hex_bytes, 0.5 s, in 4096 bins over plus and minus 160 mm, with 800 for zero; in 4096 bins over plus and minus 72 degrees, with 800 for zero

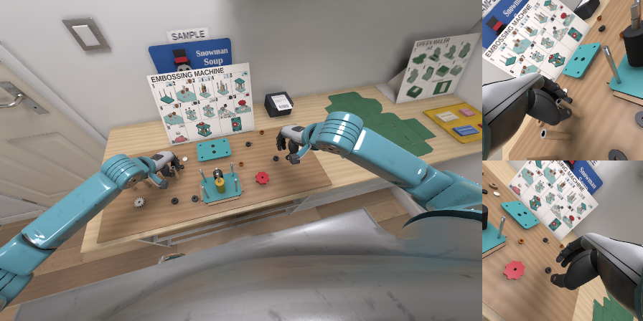R 148 440 313, 0 100 0, -32 0 95, 26, tips 15 26 124, 24 67 125, 7 67 126. L -260 545 294, 0 100 2, -15 2 -99, 5, tips 15 -38 123, 24 -60 125, 6 -56 123. Base. Camera 623, 0 85 53, 100 0 0

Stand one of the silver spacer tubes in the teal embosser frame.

800800800800800800BB28008008008008008008008008009847B64AC7FF7FF7F7FFF7EA83F83A8008008008047E9825800800800
